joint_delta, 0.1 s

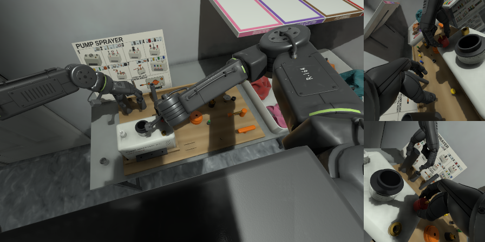R joints 85 28 -112 126 33 -77 101, 419 -20 183, 0 0 -100, 98 19 0, 22, tips 9 21 104, 21 55 105, 6 57 105, -8 36 47, -19 35 43. L joints 82 42 -101 94 106 -42 -39, 511 89 192, 0 0 -100, -18 98 0, 49, tips 12 -8 104, 20 -69 105, 5 -70 105, -8 -34 55, -18 -33 50. Torso joints 850. Base. Head -15 61. Camera 117 -15 682, 46 -13 -88, -26 -97 0

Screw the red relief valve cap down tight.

R520473483494522467571485t512518495i497491498m500491497r500499500l500500500 L501500500501500499501501t500500500i500500500m500500500r500500500l501500499 T499
